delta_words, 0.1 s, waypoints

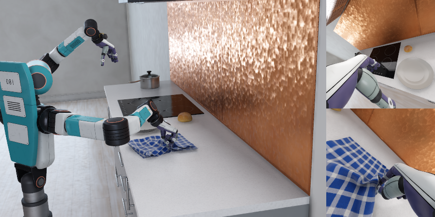R -3 666 1808, -1 100 0, 95 1 31, 0, tips 17 47 121, 17 61 122, 6 37 77, -8 29 64, -17 31 56. L -310 301 2175, 0 100 0, -56 0 -83, 93, tips 15 10 122, 21 -103 119, 4 -105 123, -13 -106 119, -28 -102 98. Camera 1615, -1 26 97, 100 5 0

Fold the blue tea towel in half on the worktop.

R right 4 down 5 near 11 tipaway 0t503529483i505471488m501500499r500499499l501500501 L right 1
